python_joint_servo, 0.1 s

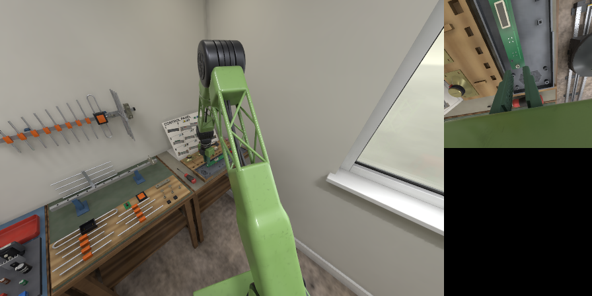R joints -4 38 110 0 31 65, 801 49 46, 0 0 -100, -87 -49 0, 20. Torso joints 555. Base. Camera 25 170 701, 79 -23 -56, -28 -96 0
arm.servo_j([-0.067, 0.664, 1.927, -0.005, 0.545, 1.130])
arm.gripper.move(0.020)
torso.move(0.555)
base.move(0.000, 0.000, 0.000)

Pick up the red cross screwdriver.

pass
